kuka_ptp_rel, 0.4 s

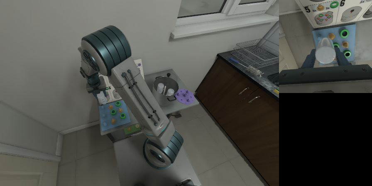R joints -34 32 -6 105 5 44 29, 495 247 180, 0 0 -100, -6 -100 0, 51. Torso joints 557. Base. Head -18 52. Camera -5 127 781, 58 -19 -79, -31 -95 0

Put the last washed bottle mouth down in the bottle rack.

PTP_REL {A1 5.75, A2 -8.46, A3 -4.15, A4 8.88, A5 1.10, A6 -0.13, A7 0.76}
GRIP(39.2)
